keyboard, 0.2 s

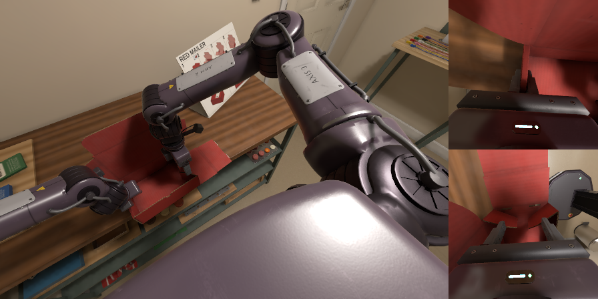R -153 574 328, 1 100 0, 59 -1 -81, 78. L -344 625 224, -27 90 34, 79 0 62, 10. Base. Head -34 56. Camera 1519, 0 83 56, 100 0 0

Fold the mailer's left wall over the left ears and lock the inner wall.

R> x1 L> r2 x3
